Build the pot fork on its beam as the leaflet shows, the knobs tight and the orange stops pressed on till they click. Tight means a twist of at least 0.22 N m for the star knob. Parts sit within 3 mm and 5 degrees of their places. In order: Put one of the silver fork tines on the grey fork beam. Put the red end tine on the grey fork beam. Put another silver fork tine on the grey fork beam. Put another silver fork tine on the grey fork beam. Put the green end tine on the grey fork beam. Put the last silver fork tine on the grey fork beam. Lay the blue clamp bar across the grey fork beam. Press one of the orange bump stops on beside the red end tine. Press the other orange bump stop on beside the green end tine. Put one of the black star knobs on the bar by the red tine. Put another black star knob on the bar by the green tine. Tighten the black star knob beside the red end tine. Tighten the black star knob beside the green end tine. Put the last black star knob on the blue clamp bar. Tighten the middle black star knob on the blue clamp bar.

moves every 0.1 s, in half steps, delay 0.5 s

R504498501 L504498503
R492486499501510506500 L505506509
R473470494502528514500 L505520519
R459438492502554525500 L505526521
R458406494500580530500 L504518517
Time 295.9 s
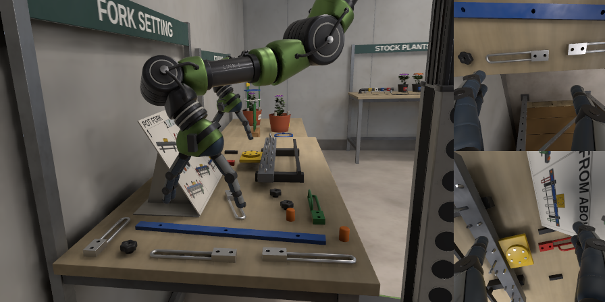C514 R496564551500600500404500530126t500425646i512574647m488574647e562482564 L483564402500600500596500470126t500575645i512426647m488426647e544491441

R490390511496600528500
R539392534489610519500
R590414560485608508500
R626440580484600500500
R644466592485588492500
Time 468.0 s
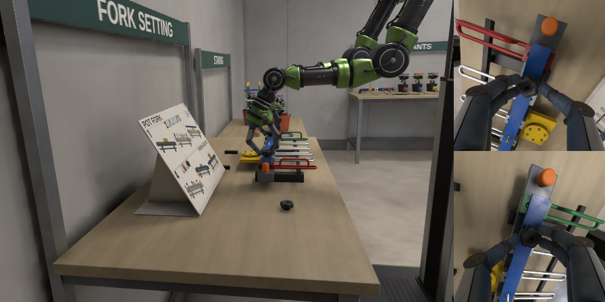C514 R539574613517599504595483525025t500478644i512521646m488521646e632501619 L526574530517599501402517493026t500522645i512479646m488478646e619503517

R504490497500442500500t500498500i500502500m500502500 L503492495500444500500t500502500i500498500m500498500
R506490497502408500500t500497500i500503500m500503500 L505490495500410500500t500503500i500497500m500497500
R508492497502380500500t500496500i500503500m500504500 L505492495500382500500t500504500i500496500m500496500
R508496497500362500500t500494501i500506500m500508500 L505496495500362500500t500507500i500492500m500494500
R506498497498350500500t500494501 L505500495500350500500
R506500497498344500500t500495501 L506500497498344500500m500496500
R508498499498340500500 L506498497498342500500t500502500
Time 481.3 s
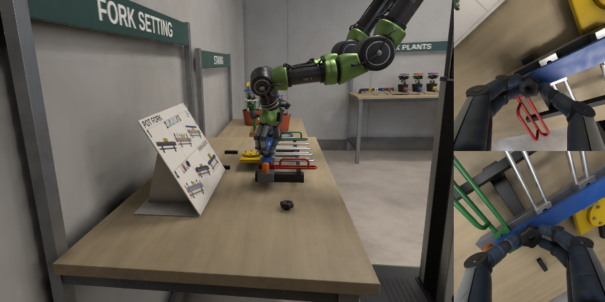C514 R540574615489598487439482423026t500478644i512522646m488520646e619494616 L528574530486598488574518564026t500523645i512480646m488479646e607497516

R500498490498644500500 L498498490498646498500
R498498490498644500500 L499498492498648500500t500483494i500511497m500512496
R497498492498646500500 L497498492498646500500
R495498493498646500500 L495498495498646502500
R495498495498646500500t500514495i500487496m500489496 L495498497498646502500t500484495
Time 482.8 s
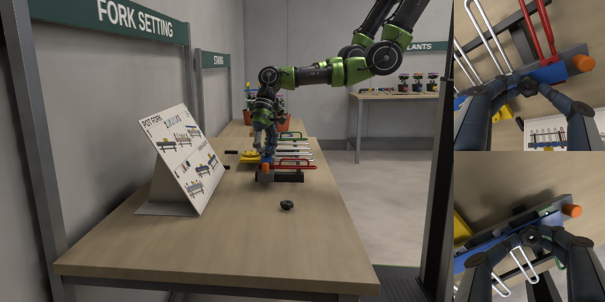C514 R539574613510598515551482584027t500478645i512522647m488522646e628499620 L526574529513598513433518428026t500522645i512479646m488479646e615502519

Rt500509497 L503500491502508500500t500493498
Li500513496m500505498
Lt500493498i500512496
Lt500494498m500504498
Rt500507498i500497499m500489497 Lt500496499i500510497m500503499
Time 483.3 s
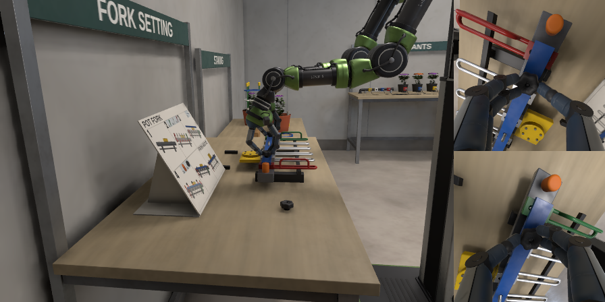C514 R538574614516599505593483533024t500480644i512519646m488523647e632501619 L526574531517599501402517489023t500519644i512476647m488482646e619503518

R505496491t500502499i500499499m500496499 L502498489t500499500i500504500m500501500
R505492491t500499500i500501500m500501500 L504492489t500501500i500499500m500499500
R509472494t500498500i500502500m500502500 L505474483t500502500i500498500m500498500
R519452503t500497500i500503500m500503500 L507454468500498498500t500504500i500497500m500497500
R552444532t500496500i500504500m500504500 L512446427500480500500t500504500i500496500m500497500
R586456565t500492501i500509500m500505500 L520456385502458498500t500508501i500494500m500492500
R610474592500500498500t500492501 L523474352502434498500t500508501i500496499m500492500
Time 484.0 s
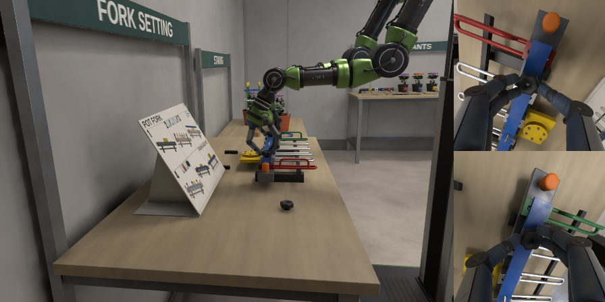C514 R538574614516599505594484530024t500480644i512519646m488524647e632501619 L526574531517599501402517492025t500520644i512476647m488481646e619503517

R617492599 L523484338500416498500m500493500
R599508585 L523494332500406500500
R573520561 L523500328498400500500t500502500
R542518534t500499501i500501501 L524510326498402500500
L523522332498410498500
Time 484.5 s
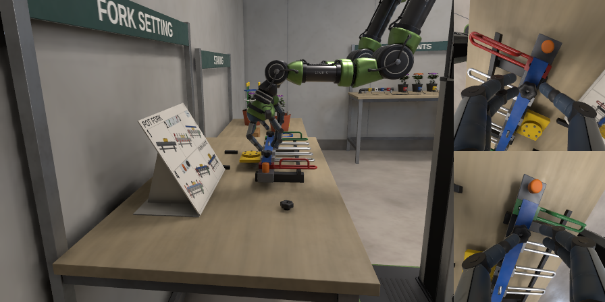C514 R544567617515599505594484529034t500475644i512524646m488529647e639505620 L527567521517599503403517484034t500525645i512471648m488476646e622505514

Rt500499500 L519556357498430498500
L515588392498452498500
L512600437498474500500
L507590470
L505560493
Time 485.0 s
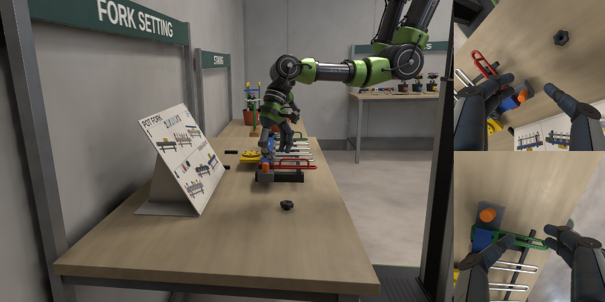C514 R562568633516599505594483529044t500469645i512530646m488531647e655509623 L531566488512598513430517430045t500532645i512469647m488469646e622505506

hold
hold
L502500502500500500500
hold
hold
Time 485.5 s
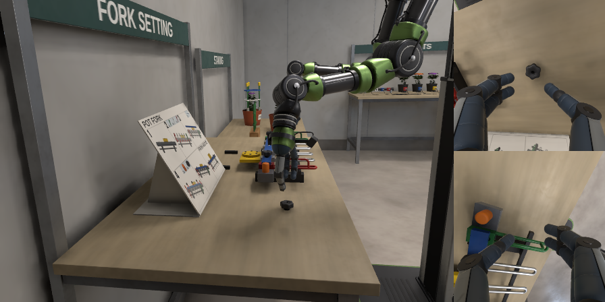C514 R562568633516598505594483529046t500468645i512531647m488531647e656509623 L534581467508598516458518411046t500532645i512469647m488469646e617502499

hold
hold
L500498502
R501498504
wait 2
R502500500
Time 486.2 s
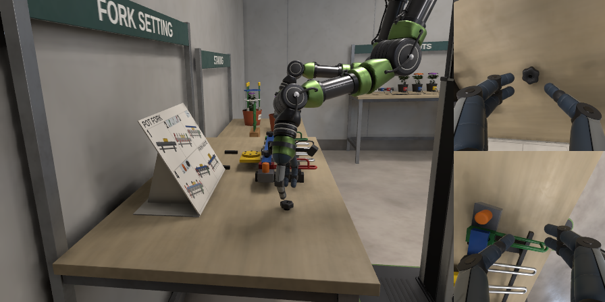C514 R562569634517598505594483529046t500468645i512531647m488531647e656509623 L534585467508598516458517411046t500532645i512469647m488469646e616501499

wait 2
L504510501t500502500i500499500m500498500
L506524501
L508542501
L506552501
L504550501
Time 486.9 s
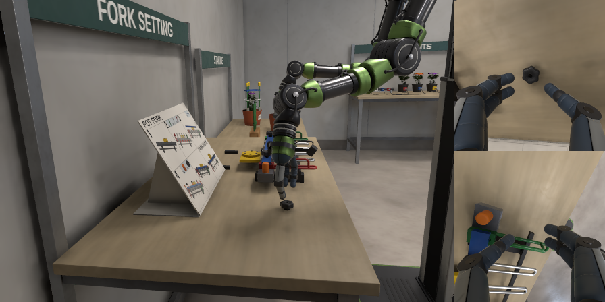C514 R562569634517598505594483529046t500468645i512531647m488531647e655509623 L533585467508598516458517411046t500532645i512469647m488469646e616501499

L504540501
R502498502 L502524502
hold
hold
hold
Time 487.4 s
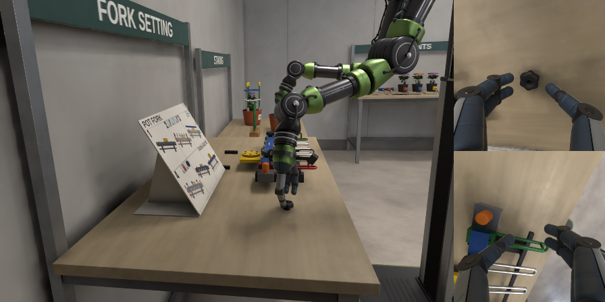C514 R562569634517598505594483529046t500468645i512531647m488531647e655509623 L534592467508598516458518411049t500534645i512468647m488468646e614500498

hold
hold
Lt500492500i500508500m500508500
Lt500489500i500512500m500511500
Lt500492500i500507500m500508500
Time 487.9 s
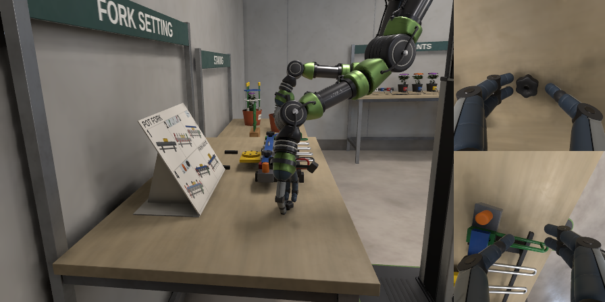C514 R562568634516598505594483529046t500468645i512531647m488531647e656509623 L534596467507599516458517411049t500533645i512468647m488468646e611499497

Lt500494499i500505499m500505499
Lt500485495i500511496m500511497
Lt500477491i500518494m500518494
L500482500500498500500t500481492i500515495m500516495
L498458500498494498500t500483494
L496422501497488496500t500486495i500512497m500514496
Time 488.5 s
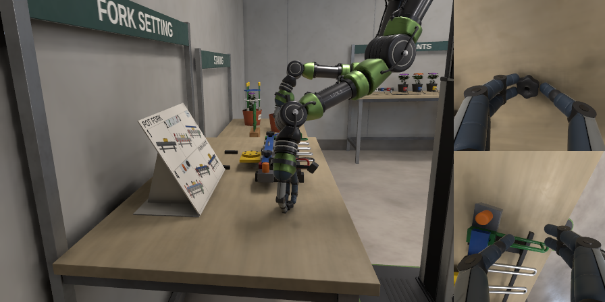C514 R562568634517598505594483529046t500468645i512531647m488531647e655509623 L534596467508598516458517411031t500525645i512477647m488476646e611499498

L494386503497482496500t500488497i500510498m500512497
L496364515499476496500t500487496i500511497m500513497
L505360534504474497500t500485495i500513496m500514496
L515376552508468499500t500483494m500514496
L525402569512460498500i500513496m500515496
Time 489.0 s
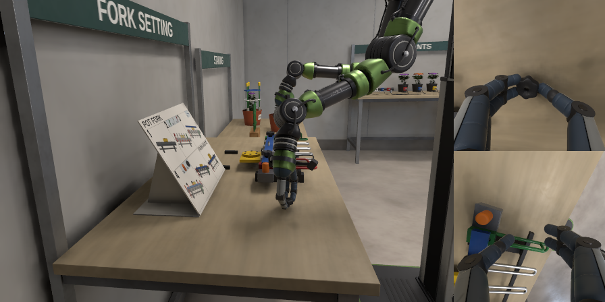C514 R562568634517598505594483529046t500468645i512531647m488531647e655509623 L534593467508599515459517410026t500521644i512479645m488478646e612499498

L531430576516452499500t500484494
L534454582518448499500t500485495i500512496m500514496
L532470584518446501500i500511497m500513496
L530482586518442501500t500486496m500512496
L524490585518440501500t500487496i500510497
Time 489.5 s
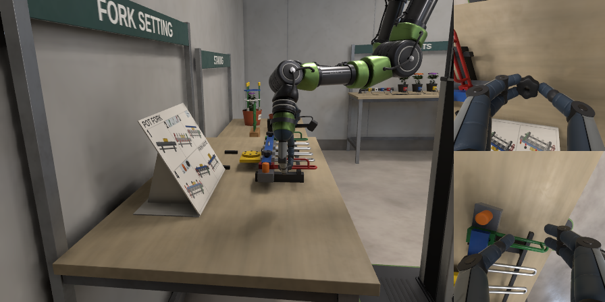C514 R562568634517598505594483529046t500468645i512531647m488531647e655509623 L534568472506598518476519405026t500522644i512480646m488478646e618502501

L520496584518436501500
L511500581517432503500t500488496i500509497m500511496
L507502578515428504500m500510497
L498504575511426504500t500491497i500507498m500509497
L493504570509424505500t500492498i500506498m500508498
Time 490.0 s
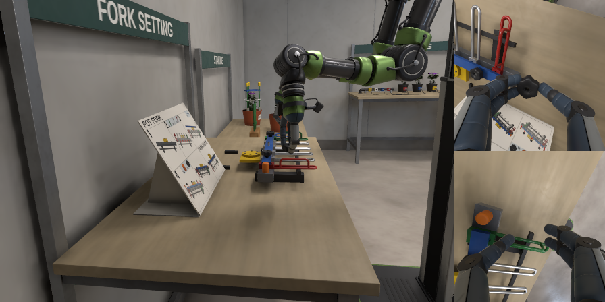C514 R562568634517598505594483529046t500468645i512531647m488531647e655509623 L540560489496596529511530405026t500522645i512480646m488478646e624505505

L489504567507422507500m500507498
L484504563507420507500
L481502560505418507500
L479502558503416508500
L481502558503414508500
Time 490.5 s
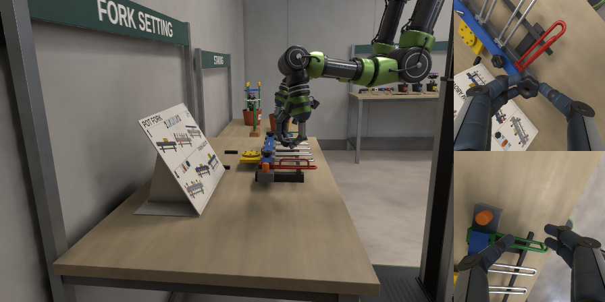C514 R562568634517598505594483529046t500468645i512531647m488531647e655509623 L540560505478592532553539425027t500522645i512480646m488478646e629507509

L481502556501412508500
L482502554501412508500
L486500553501410508500
L490500552503408508500
L492498552503406508500
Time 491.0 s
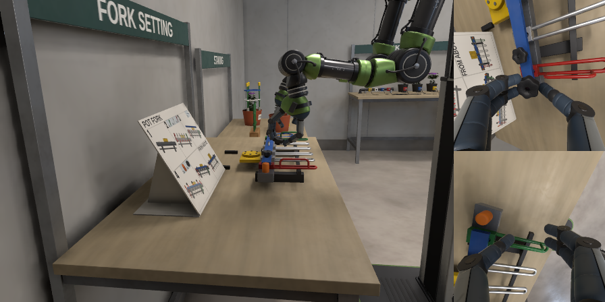C514 R562568634517598505594483529046t500468645i512531647m488531647e655509623 L536561517459590517582545465027t500523645i512480646m488478646e631508512

L497496553503402508500t500490497m500508498
L500496553505400507500t500488496i500507498m500509497
L505496556508396509500t500487496i500508498m500510497
L507496558510394509500
L510496561513392508500
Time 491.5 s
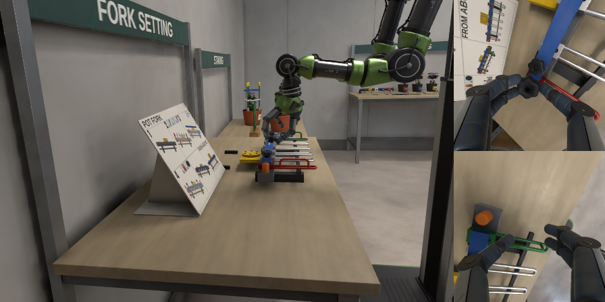C514 R562568634517598505594483529046t500468645i512531647m488531647e655509623 L532561527452587488585549519027t500523645i512480646m488478646e630507516

L511496567518390509500i500509497
L512496573522390509500
L511500577524388508500
L508500584527390506500
L506504588531390505500
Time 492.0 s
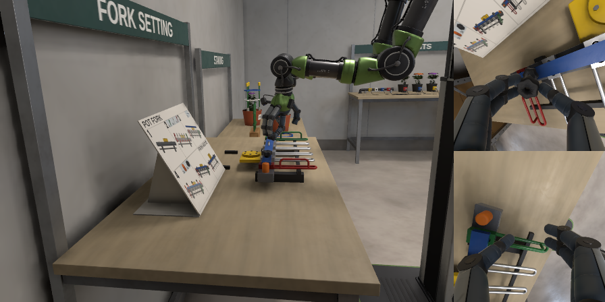C514 R562569634517598505594483529046t500468645i512531647m488531647e655509623 L532561538466586461548552571026t500522645i512480646m488478646e626506520

L503504595535392504500
L502502599539394504500
L499502593539406502500
L499506579535426500500
L499510557524450500500
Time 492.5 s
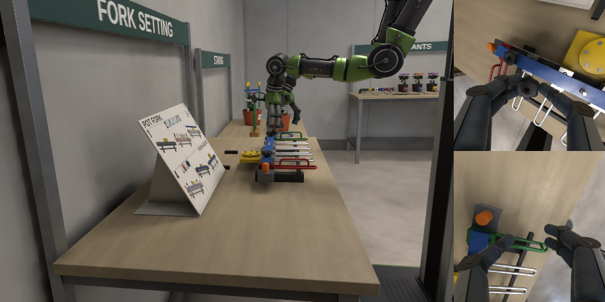C514 R562568634517598505594483529046t500468645i512531647m488531647e656509623 L534561553494591458481540590026t500522645i512480646m488478646e621503526

hold
Lt500493498i500505499m500507498
hold
L504498499502500502500
Lt500492498
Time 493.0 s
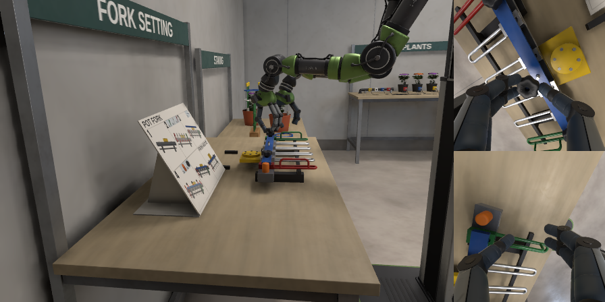C514 R562569634517598505594483529046t500468645i512531647m488531647e656509623 L534563572513598484428520566026t500522645i512480646m488478646e618501530

hold
L502498500500500500500
L500500498
L499508494502500498500
L496518488
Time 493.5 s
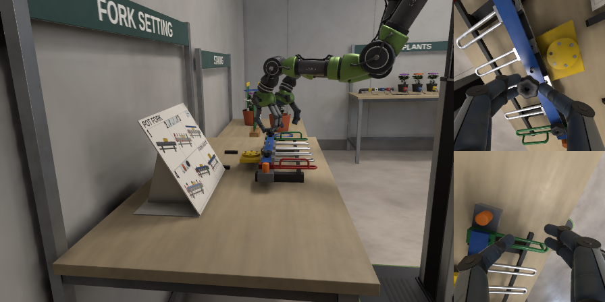C514 R562569634517598505594483529046t500468645i512531647m488531647e656509623 L534563575513598489423517561027t500523645i512479646m488478646e617501531

L495530485504500497500
L493536485
L496534488
L499530492
L502520498
hold
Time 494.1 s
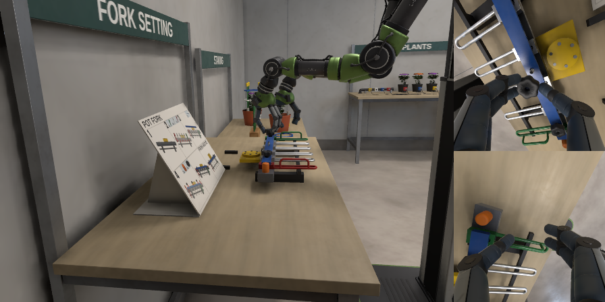C514 R562569634517598505594483529046t500468645i512531647m488531647e656509623 L534565574514598490423517561027t500523645i512479646m488478646e617501531

hold
hold
hold
hold
hold
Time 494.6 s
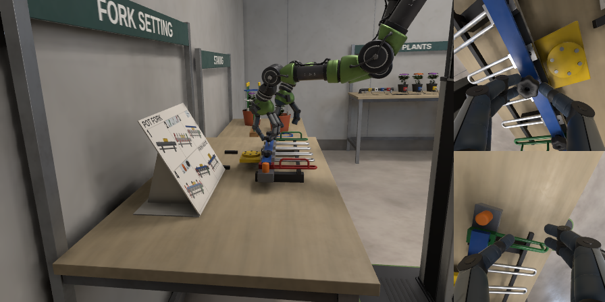C514 R562569634517598505594483529046t500468645i512531647m488531647e656509623 L533571572515598491423517561027t500523645i512479646m488478646e616500530

L504498497
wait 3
L502504498
L502508498
L502510498
L504508499500504498500
L504504499500526498500
L506502501500552500500
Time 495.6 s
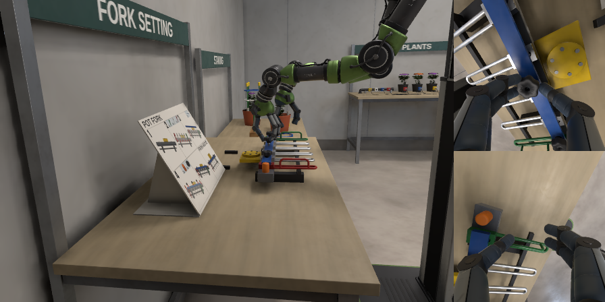C514 R562569634517598505594483529046t500468645i512531647m488531647e656509623 L533572572515598491423517561027t500523645i512480646m488478646e616500530

L506500501500586500500t500491497i500506498
L508498501500612500500t500490497i500507498m500509498
L510500498500632498500t500488496i500508497m500509497
L510500498500644498500
L510500498502650498500m500509497
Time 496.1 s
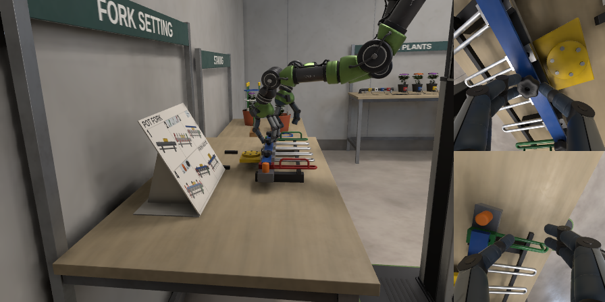C514 R562569634517598505594483529046t500468645i512531647m488531647e656509623 L533573572515598490427518566027t500523645i512480646m488478646e615500530

L512498496502654498500t500487496i500507498
L511498494502654498500i500508498m500510497
L509498492500654498500t500486496
L509498490500652498500
L506498489500652498500t500487496i500508497
